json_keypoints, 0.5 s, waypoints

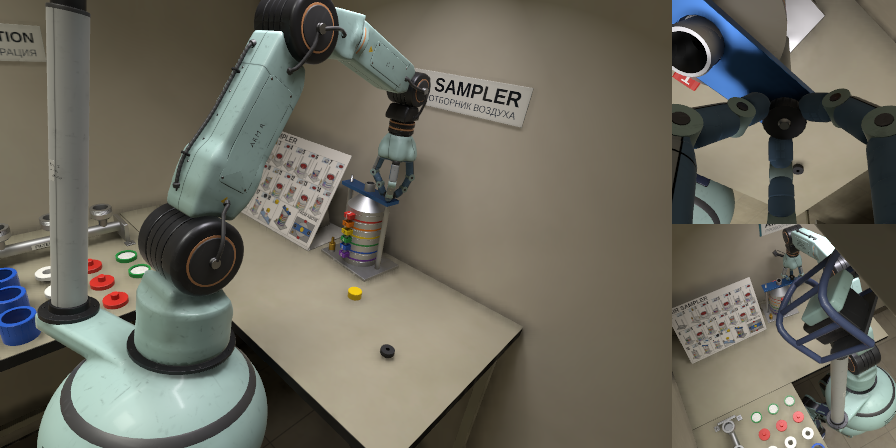R 480 -143 234, 0 0 -100, -19 -98 0, 23, tips 0 -19 146, 16 10 145, -19 8 145. Base. Camera -434 -408 586, 82 36 -43, 44 -89 10
{"arm": {"points": [480.5, -144.0, 354.2, 484.6, -122.2, 234.3, 476.4, -164.7, 234.1], "thumb": [0.0, -19.0, 145.6], "index": [16.4, 10.3, 145.2], "middle": [-19.0, 8.1, 145.5]}, "base": [0.0, 0.0, 0.000]}

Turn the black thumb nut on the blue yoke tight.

{"arm": {"points": [480.1, -145.8, 354.8, 488.8, -128.0, 234.9, 471.7, -162.5, 234.7], "thumb": [0.0, -20.1, 145.6], "index": [17.7, 10.1, 145.3], "middle": [-19.6, 9.1, 145.5]}, "base": [-0.5, 0.1, 0.000]}
